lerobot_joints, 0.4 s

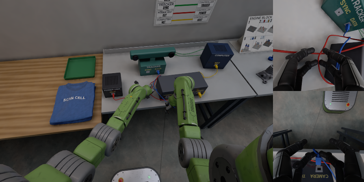R joints 11 -20 66 49 39 -117 -66, 471 -281 916, 0 -1 -100, -7 100 -1, 59, tips 18 -38 147, 18 38 147, -18 8 142, -18 -9 144. L joints -31 22 18 40 18 -48 156, 638 -152 885, 51 -38 -77, 28 -77 57, 20, tips 18 18 146, 18 -18 146, -18 -8 144, -18 9 144. Torso joints 838. Base. Head -6 55. Camera 106 -9 1674, 57 -6 -82, -11 -99 0
{"right_j1.pos": 11.5, "right_j2.pos": -19.5, "right_j3.pos": 65.7, "right_j4.pos": 49.4, "right_j5.pos": 38.7, "right_j6.pos": -117.2, "right_j7.pos": -65.9, "right_grip.pos": 47, "right_thumb_x.pos": 18.3, "right_thumb_y.pos": -37.8, "right_thumb_z.pos": 146.8, "right_index_x.pos": 18.4, "right_index_y.pos": 37.5, "right_index_z.pos": 146.9, "right_middle_x.pos": -18.4, "right_middle_y.pos": 8.0, "right_middle_z.pos": 142.4, "right_ring_x.pos": -18.4, "right_ring_y.pos": -9.4, "right_ring_z.pos": 144.2, "left_j1.pos": -30.6, "left_j2.pos": 22.5, "left_j3.pos": 18.0, "left_j4.pos": 40.2, "left_j5.pos": 18.2, "left_j6.pos": -47.8, "left_j7.pos": 156.3, "left_grip.pos": 16, "left_thumb_x.pos": 18.4, "left_thumb_y.pos": 18.2, "left_thumb_z.pos": 146.0, "left_index_x.pos": 18.4, "left_index_y.pos": -17.9, "left_index_z.pos": 146.2, "left_middle_x.pos": -18.4, "left_middle_y.pos": -8.2, "left_middle_z.pos": 143.7, "left_ring_x.pos": -18.4, "left_ring_y.pos": 8.6, "left_ring_z.pos": 143.7, "t1.pos": 838.0, "forward.pos": 0.0, "left.pos": 0.0, "turn_left.pos": 0.0, "pan.pos": -6.1, "tilt.pos": 54.9}

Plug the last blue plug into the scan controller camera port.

{"right_j1.pos": 11.5, "right_j2.pos": -19.5, "right_j3.pos": 65.7, "right_j4.pos": 49.3, "right_j5.pos": 38.7, "right_j6.pos": -117.2, "right_j7.pos": -65.9, "right_grip.pos": 48, "right_thumb_x.pos": 18.3, "right_thumb_y.pos": -38.2, "right_thumb_z.pos": 147.0, "right_index_x.pos": 18.4, "right_index_y.pos": 37.8, "right_index_z.pos": 147.0, "right_middle_x.pos": -18.4, "right_middle_y.pos": -5.6, "right_middle_z.pos": 136.4, "right_ring_x.pos": -18.4, "right_ring_y.pos": 6.9, "right_ring_z.pos": 135.7, "left_j1.pos": -30.6, "left_j2.pos": 23.2, "left_j3.pos": 17.0, "left_j4.pos": 39.3, "left_j5.pos": 18.0, "left_j6.pos": -46.3, "left_j7.pos": 155.7, "left_grip.pos": 16, "left_thumb_x.pos": 18.4, "left_thumb_y.pos": 18.3, "left_thumb_z.pos": 146.1, "left_index_x.pos": 18.4, "left_index_y.pos": -18.0, "left_index_z.pos": 146.1, "left_middle_x.pos": -18.4, "left_middle_y.pos": 6.5, "left_middle_z.pos": 136.0, "left_ring_x.pos": -18.4, "left_ring_y.pos": -6.2, "left_ring_z.pos": 136.1, "t1.pos": 838.0, "forward.pos": 0.0, "left.pos": 0.0, "turn_left.pos": 0.0, "pan.pos": -6.1, "tilt.pos": 54.8}
